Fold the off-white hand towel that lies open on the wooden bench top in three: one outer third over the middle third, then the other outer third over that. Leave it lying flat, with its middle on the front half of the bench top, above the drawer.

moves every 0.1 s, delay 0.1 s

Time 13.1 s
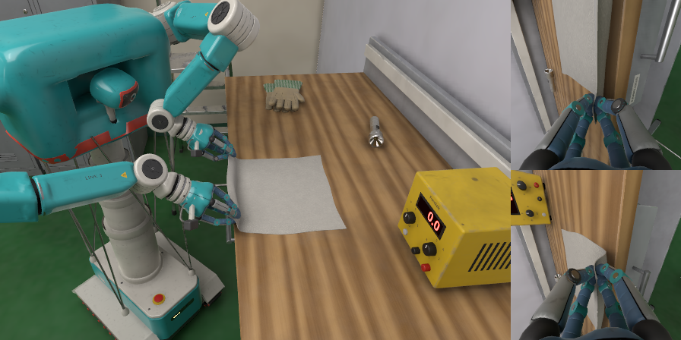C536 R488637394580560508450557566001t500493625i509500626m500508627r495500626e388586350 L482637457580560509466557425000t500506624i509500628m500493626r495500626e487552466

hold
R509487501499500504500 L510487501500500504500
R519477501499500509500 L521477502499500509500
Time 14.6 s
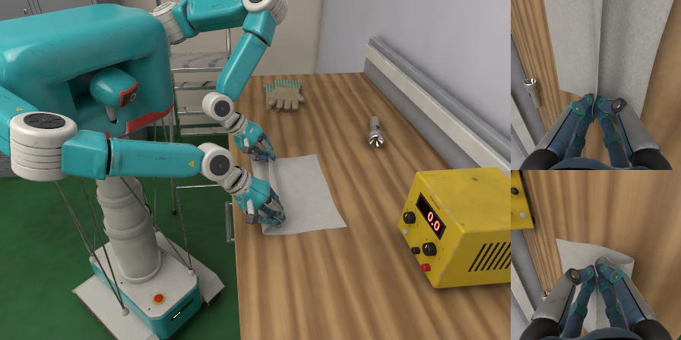C536 R514640396564576507439546564002t500492625i509500626m500508627r495500626e414577372 L511640459564576507454546424000t500506624i509500628m500493626r495500626e506546494

L500499500
hold
Ri476500485 Li474500485
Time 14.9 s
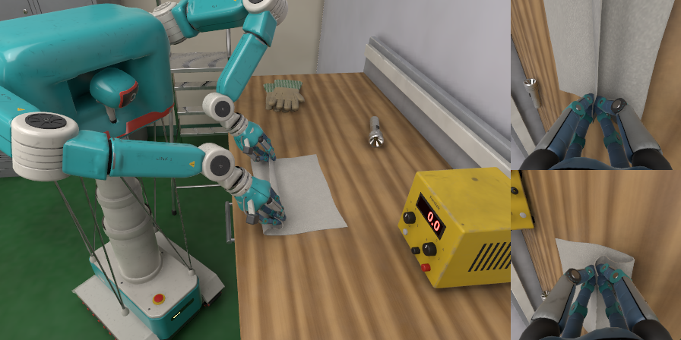C536 R514640396564576507439546564002t500492625i509500626m500508627r495500626e414577372 L511640459565576507454546424000t500506624i509500628m500493626r495500626e506546494

R500501499t500512493i481500489m500481489r516500490 L498498500t500490494i480500488m500517489r516500490
R501500499t500506496i490500494m500491493r506500494 L496498500t500496497i490500493m500507494r505500494
R502500500t500497498i501500497m500502496r495500497 L496498500t500504499i501500495m500497497r495500496e498497497
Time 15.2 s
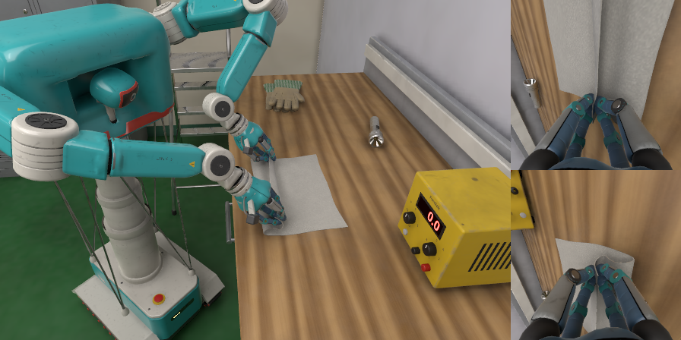C536 R514640396564576507439546564003t500492625i509500626m500508627r494500626e414577373 L510640458565576507454546424001t500506624i509500627m500492626r495500626e505546493

R502499501t500501498i497500497m500498496r499500497 L497497500t500502499i498500495m500500497r497500497
R501497501t500494498i503500496m500504496r492500497 L498496500t500508500i504500496m500495498r491500498
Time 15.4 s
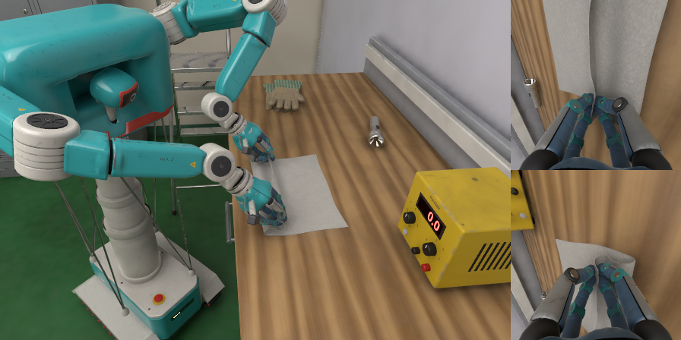C536 R515640396564577507439546564007t500491624i511500625m500511625r492500624e415577373 L510640458565576507454546424005t500508623i511500625m500490624r492500624e505545493

R501495501t500496499i502500497m500501497r495500499 L497496501t500506501i502500497m500497499r493500499
R500495501t500491499i507500497m500507497r489500499 L498496501t500509500i507500498m500492499r489500499
